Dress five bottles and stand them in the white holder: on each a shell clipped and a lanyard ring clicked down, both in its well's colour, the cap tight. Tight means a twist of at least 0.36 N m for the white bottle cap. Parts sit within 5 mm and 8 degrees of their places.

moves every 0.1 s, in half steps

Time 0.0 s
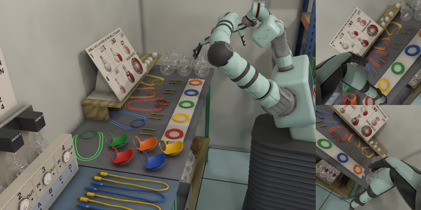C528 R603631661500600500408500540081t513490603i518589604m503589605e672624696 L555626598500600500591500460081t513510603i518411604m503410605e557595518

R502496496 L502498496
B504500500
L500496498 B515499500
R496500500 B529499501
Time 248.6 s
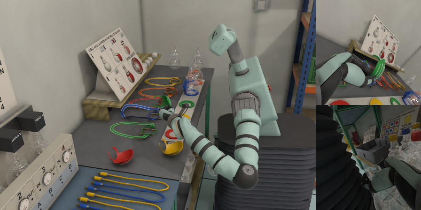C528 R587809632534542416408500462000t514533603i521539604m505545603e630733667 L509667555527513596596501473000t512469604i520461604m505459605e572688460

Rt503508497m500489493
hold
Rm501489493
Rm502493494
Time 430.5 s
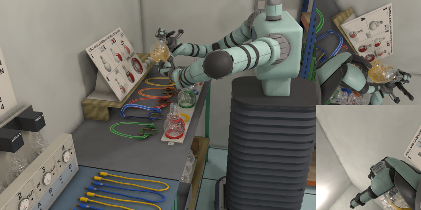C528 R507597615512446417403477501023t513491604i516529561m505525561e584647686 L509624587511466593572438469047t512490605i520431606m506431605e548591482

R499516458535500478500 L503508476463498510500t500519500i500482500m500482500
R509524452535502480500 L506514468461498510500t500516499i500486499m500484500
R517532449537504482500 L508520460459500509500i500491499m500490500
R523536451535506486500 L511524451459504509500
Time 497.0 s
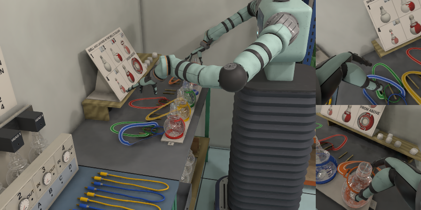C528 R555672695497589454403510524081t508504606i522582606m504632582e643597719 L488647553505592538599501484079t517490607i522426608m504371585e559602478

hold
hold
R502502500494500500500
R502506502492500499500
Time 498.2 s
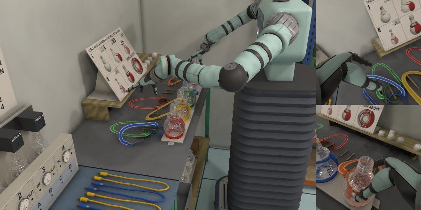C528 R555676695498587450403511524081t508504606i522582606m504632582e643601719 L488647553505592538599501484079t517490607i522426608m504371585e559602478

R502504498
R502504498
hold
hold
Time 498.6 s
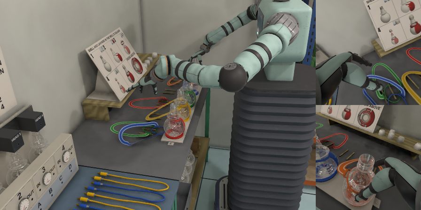C528 R555677695498587450403511524081t508504606i522582606m504632582e643602718 L488647553505592538599501484079t517490607i522426608m504371585e559602478

hold
R500480500
R500466500
hold
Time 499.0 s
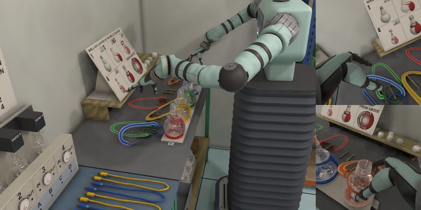C528 R555673695498587450403511524081t508504606i522582606m504632582e643599719 L487647553505592538599501484079t517490607i522426608m504371585e559602478

R502496500
R502504500
R502504498
R502504498
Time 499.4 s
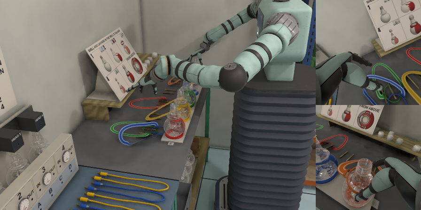C528 R555674695498587450403511524081t508504606i522582606m504632582e643599719 L488647553505592538599501484079t517490607i522426608m504371585e559602478

R502504498
R502502498
hold
hold
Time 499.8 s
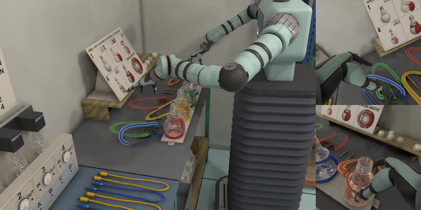C528 R555675695498587450403511524081t508504606i522582606m504632582e643600719 L488647553505592538599501484079t517490607i522426608m504371585e559602478

hold
hold
R502500498
R502502498
R502504498
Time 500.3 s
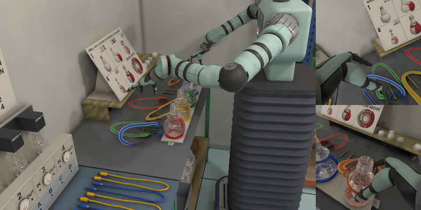C528 R555676695498587450403511524081t508504606i522582606m504632582e643601719 L488647553505592538599501484079t517490607i522426608m504371585e559602478

R502504500
R502504500
R502504498
R500504498
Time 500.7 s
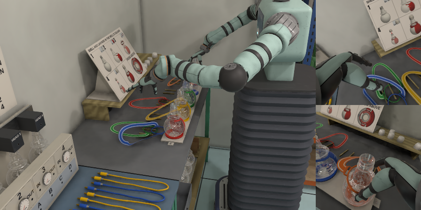C528 R555677695498587450403511524081t508504606i522582606m504632582e643602718 L488647553505592538599501484079t517490607i522426608m504371585e559602478

R500506500
R502506500
R502504498
R502504498
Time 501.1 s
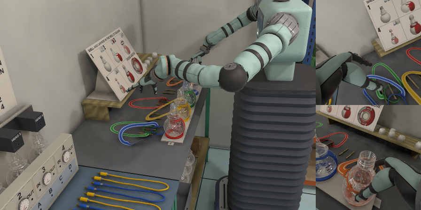C528 R555679695498587450403511524081t509504606i522582606m504632582e643604718 L488647553505592538599501484079t517490607i522426608m504371585e559602478

R502506498
hold
Rt502507501
Rt503507501
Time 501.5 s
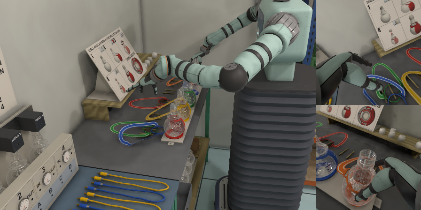C528 R555679695497587450403511524081t509504606i523582606m504632582e643604718 L488647553505592538599502484079t517490607i522426608m504371585e559602478

R500498500500500500500
hold
Rt501507501
Rt500507501
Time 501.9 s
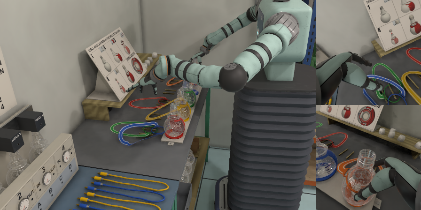C528 R555679695497587450403511524081t511503606i522582606m504632582e643604718 L488647553505592538599501484079t517490607i522426608m504371585e559602478

Rt499508501
R502498498t498508501
R502496498t497509501
R502492500
R502490500
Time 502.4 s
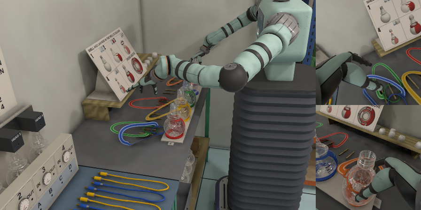C528 R555679695498587450403511524081t508504606i522582606m504632582e643604718 L488647553505592538599501484079t517490607i522426608m504371585e559602478

R502490498t501507501
R502492498t504506501
Rt507506501
Rt507506501
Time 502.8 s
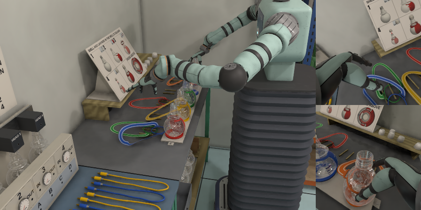C528 R555678695497587450403511524081t509504606i522582606m504632582e643603718 L487647553505592538599501484079t517490607i522426608m504371585e559602478

hold
hold
hold
hold
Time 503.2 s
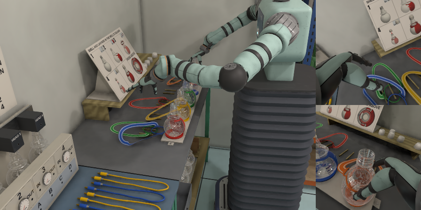C528 R555678695497587450403511524081t513504606i522582606m504632582e643603718 L487647553505592538599501484079t517490607i522426608m504371585e559602478

hold
R502500498
R502504498
R500506500
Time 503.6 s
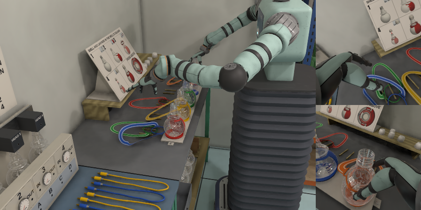C528 R555678695497587450403511524081t513504606i522582606m504632582e643603718 L488647553505592538599501484079t517490607i522426608m504371585e559602478

R500504500
hold
R504500498
hold
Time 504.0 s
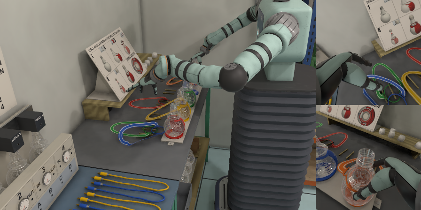C528 R555679695497587450403511524081t513504606i522582606m504632582e643604718 L488647553505592538599501484079t517490607i522426608m504371585e559602478

hold
Rt502493499i500501500
Rt502495500i500503500
Rt503496500i500504499
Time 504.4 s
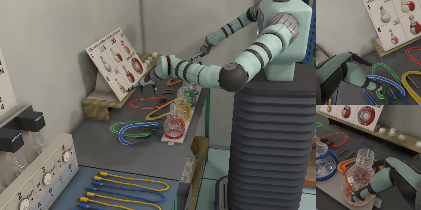C528 R555680695497587450403511524081t515499606i522584606m504632582e643604718 L487647553505592538599501484079t517490607i522426608m504371585e559602478

Ri500506498
Rt500499500i501505498
Rt499500500
Rt498500500
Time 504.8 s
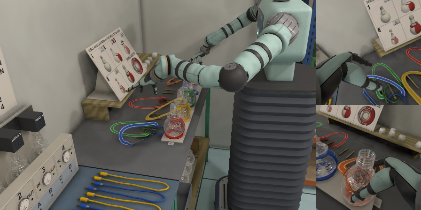C528 R555680695497587450403511524081t515498606i523587605m504632582e643604718 L488647553505592538599501484079t517490607i522426608m504371585e559602478

Ri498504499
hold
hold
R500472498
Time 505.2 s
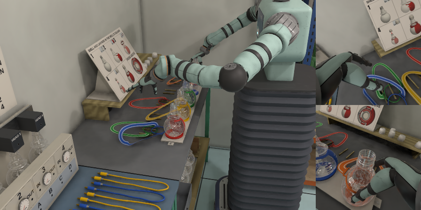C528 R555679695497587450403511524081t514498606i521589604m504632582e643604718 L487647553505592538599501484079t517490607i522426608m504371585e559602478

R500442498i499502499
R502420498i498502499
R502408496
R497396488498494500500
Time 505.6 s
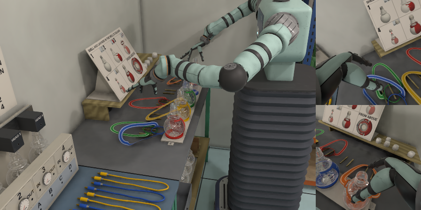C528 R555664695497587451403511524081t514498606i519588604m504632582e644590720 L488647553505592538599501484079t517490607i522426608m504371585e559602478

R486396471498484502500i499503499
R464434434500470506500
R444476398501458508500
R433492384503452510500
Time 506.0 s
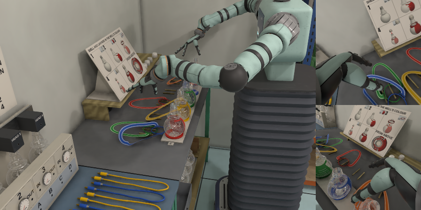C528 R546650678506587452400506498081t514498606i518591603m504632582e637590721 L488647553505592538599502484079t517490607i522426608m504371585e559602478

R431494383503450512500
R433492390505450512500
R436486396505452510500
R442484406503458510500
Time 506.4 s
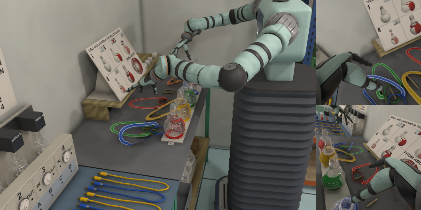C528 R531648654516590459408499462081t514498606i518591603m504632582e614606714 L487647553505592538599501484079t517490607i522426608m504371585e559602478

R449486419503464510500
R456488429503468508500
R462492439502472504500
R469496454500478504500
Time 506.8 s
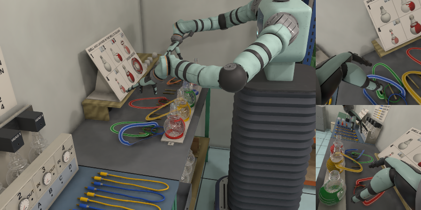C528 R521647639522591465420496440081t514498606i518591603m504632582e595610704 L487647553505592538599501484079t517490607i522426608m504371585e559602478

R478498467500482502500
R491498481500490502500
hold
hold
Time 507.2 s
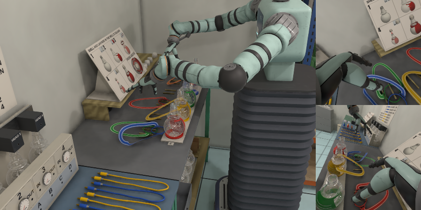C528 R519647636523591466424495435081t514498606i518591603m504632582e590611700 L487647553505592538599501484079t517490607i522426608m504371585e559602478

hold
hold
hold
R500498502
hold
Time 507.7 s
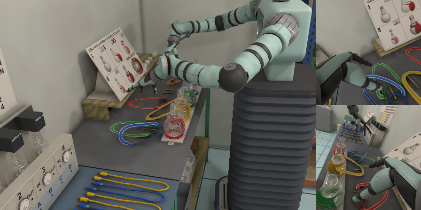C528 R518647636523591466424495436081t514498606i518591603m504632582e590611700 L487647553505592538599501484079t517490607i522426608m504371585e559602478

hold
hold
B501503502
B504513507
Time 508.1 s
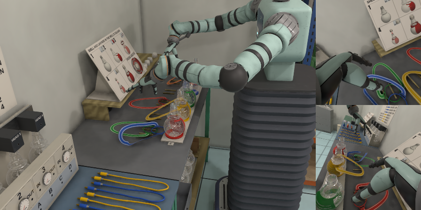C528 R518647636523591466424495435081t514498606i518591603m504632582e590611700 L487647552504593538599502485079t517490607i522426608m504371585e559602477

B508527514
R497498488 B512539521
B514548526
B515554529
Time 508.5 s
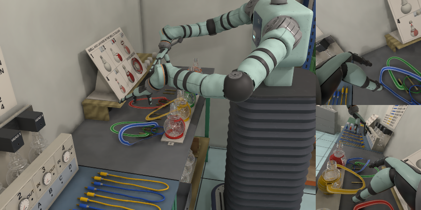C528 R508647614525591467428495431081t514498606i518591603m504632582e575611681 L482647529502592538600501491079t517490607i522426608m504371585e559602458

B516555529
R508496504500500500500 B515551527
B512543523
B509532518
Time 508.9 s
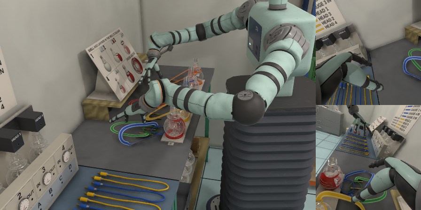C528 R496647581528591471434496425081t514498606i518591603m504632582e558611656 L477648494499592539600501499079t517490607i522426608m504371585e560602432

B506519511
hold
hold
hold
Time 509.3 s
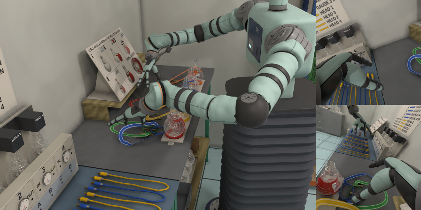C528 R494647576528591470435495424081t514498606i518591603m504632582e555611651 L477647488498592538600502501079t517490607i522426608m504371585e560602426

hold
hold
hold
hold
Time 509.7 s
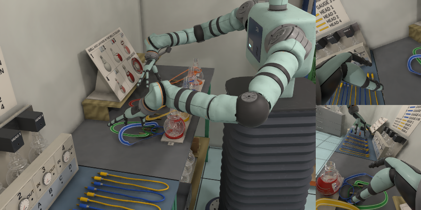C528 R494647575528591471435496424081t514498606i518591603m504632582e554611650 L477648488498592538600501501079t517490607i522426608m504371585e560602426

hold
hold
hold
R503528480502496498500
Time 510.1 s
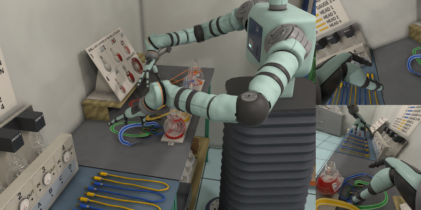C528 R494648575528591471435496424081t514498606i518591603m504632582e554611650 L477647488498592538600502501079t517490607i522426608m504371585e560602426

R505560458504490498500
R505568452504488498500
R505568454504488496500
R507568458504488498500
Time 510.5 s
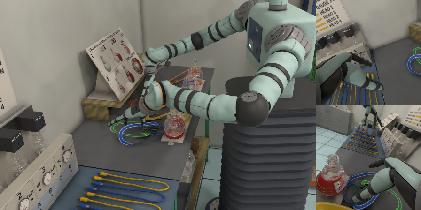C528 R495664565534591477443500418081t514498606i518591603m504632582e551618640 L477648488498592538600501501079t517490607i522426608m504371585e560602426

R506564464504490498500
R505556476
R503550488
R502546496502500502500
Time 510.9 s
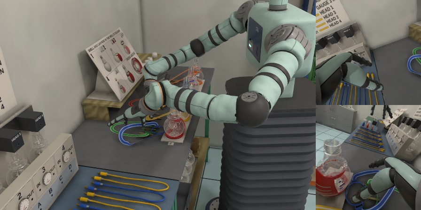C528 R495677560536591479446502416081t514498606i518591603m504632582e550624631 L477647488498592538600501501079t517490607i522426608m504371585e560602426

R502544500
R502544500
R502540502
R502522502
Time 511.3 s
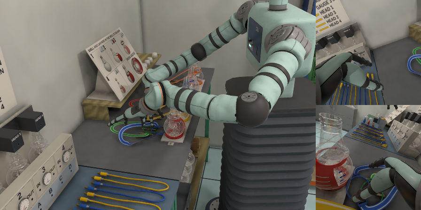C528 R495687560535591480446502416081t514498606i518591603m504632582e551628626 L477647488498592538600501501079t517490607i522426608m504371585e560602426

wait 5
R502496500
hold
hold
Rt499495499i500498501
hold
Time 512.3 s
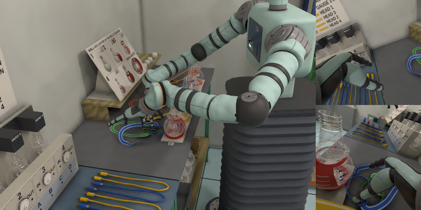C528 R495687560535591480446502416081t514497605i518591604m504632582e551628626 L477647488498592538600501501079t517490607i522426608m504371585e560602426

Rt499494499
Rt499494498
hold
hold
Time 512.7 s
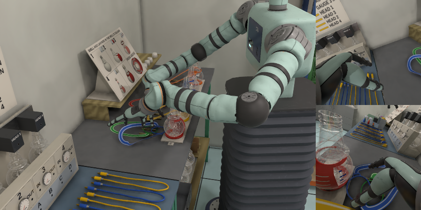C528 R495687560535591480446502416081t513491604i518589604m504632582e551628626 L477647488498592538600501501079t517490607i522426608m504371585e560602426

hold
hold
hold
R500508496
R501520492
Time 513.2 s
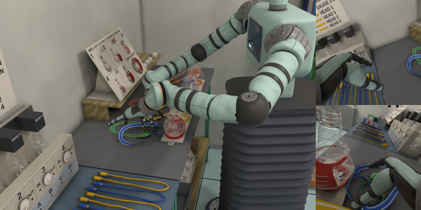C528 R495689559535591480446502416081t513489603i518589604m504632582e551629625 L477647488498592538600501501079t517490607i522426608m504371585e560602426

R500528494
R502530498t501500500
R504528502
R504526504
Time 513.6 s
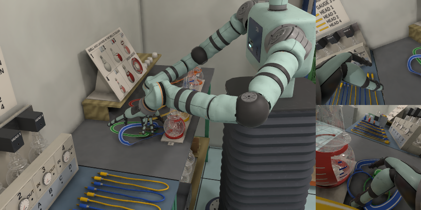C528 R495696559535591480446502416081t513489603i518589604m504632582e551631620 L477647488498592538600501501079t517490607i522426608m504371585e560602426

R504522506
R504514506
R502506504t501500500
hold
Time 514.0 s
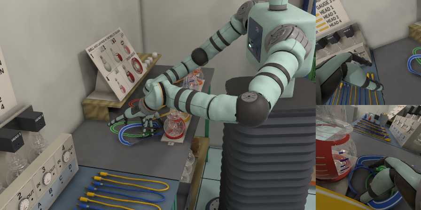C528 R495699560535591480446502416081t514489603i518589604m504632582e552632618 L477647488498592538600501501079t517490607i522426608m504371585e560602426

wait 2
Rt497500500i500502499
Rt497509502i501494502
Rt495511503i502494502
Rt496511503i503494502
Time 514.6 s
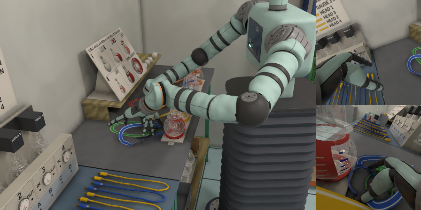C528 R495699560535591480446502416081t511495605i519585606m504632582e552632618 L477647488498592538600501501079t517490607i522426608m504371585e560602426

Rt499510502i502494502
Rt498512502i501494502
Rt498512501i501494501
Rt499511501i501494501
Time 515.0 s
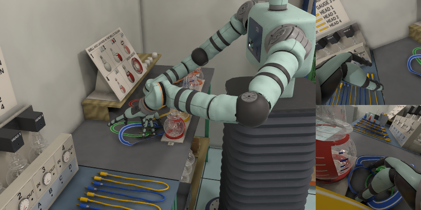C528 R495699560535591480446502416081t508500606i521582607m504632582e551632618 L477647488498592538600501501079t517490607i522426608m504371585e560602426

Rt501511502
hold
Rt502510502
R504498502t504511502
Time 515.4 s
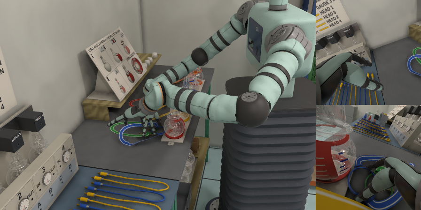C528 R495699560535591480446502416081t508500606i523581607m504632582e551632618 L477647488498592538600501501079t517490607i522426608m504371585e560602426

hold
hold
R502494500
R500490500
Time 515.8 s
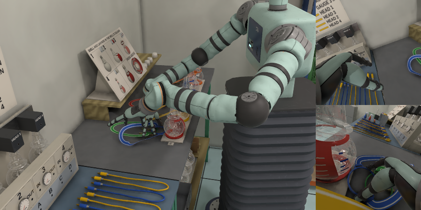C528 R495699560535591480446502416081t510500606i523581607m504632582e552632618 L477647488498592538600501501079t517490607i522426608m504371585e560602426

R496484500
R492480499
R490478497
R488474495
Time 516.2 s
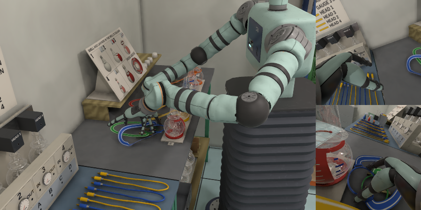C528 R494696559535591480446502416081t510501606i523581607m504632582e550630618 L477647488498592538600501501079t517490607i522426608m504371585e560602426

R486470495
R488468497
R490466497
R492462498
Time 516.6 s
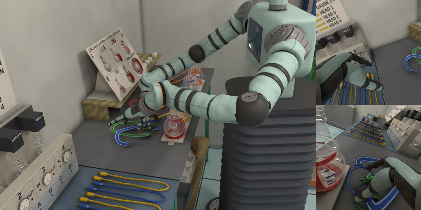C528 R490689558535591480446502416081t510501606i523581607m504632582e548628618 L477647488498592538600501501079t517490607i522426608m504371585e560602426

R494460500
R496462500
R500474500
hold
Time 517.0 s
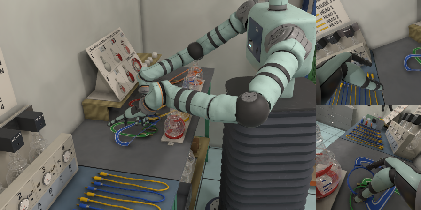C528 R489682558535592480446502416081t510501606i523581607m504632582e546625621 L477647488498592538600501501079t517490607i522426608m504371585e560602426

hold
hold
hold
R504478502
